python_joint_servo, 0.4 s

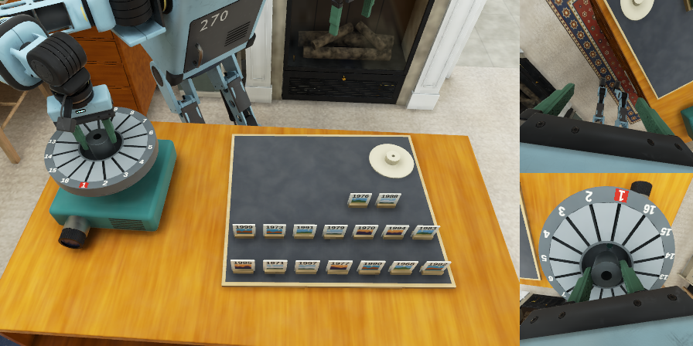R joints 113 108 -77 130 -81 100 -135, 265 -486 194, 0 1 -100, -38 -92 -1, 47. L joints 124 37 -75 114 108 -106 80, 407 145 284, 0 0 -100, 0 -100 0, 110. Torso joints 441. Base. Camera 917 -599 818, -45 40 -80, 66 75 0
right.servo_j([1.978, 1.889, -1.346, 2.274, -1.408, 1.750, -2.351])
right.gripper.move(0.047)
left.servo_j([2.163, 0.645, -1.309, 1.981, 1.877, -1.848, 1.402])
left.gripper.move(0.110)
torso.move(0.441)
base.move(0.000, 0.000, 0.000)

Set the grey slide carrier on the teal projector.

right.servo_j([1.974, 1.907, -1.348, 2.291, -1.408, 1.742, -2.351])
right.gripper.move(0.037)
